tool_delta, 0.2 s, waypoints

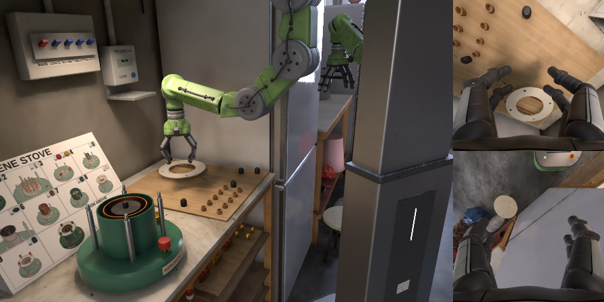R 471 224 1445, 0 100 0, -91 0 -41, 126, tips 18 -74 147, 18 74 147, -18 74 147, -18 -74 147. L -184 406 1111, 0 100 -1, -100 0 -9, 58, tips 18 39 146, 18 -36 146, -18 -36 146, -18 36 146. Base. Camera 542, -1 33 95, 100 4 0

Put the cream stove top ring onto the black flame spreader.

R500500500 L452483514500499518502t500500500i500498500m500498500r500502500 B500500500
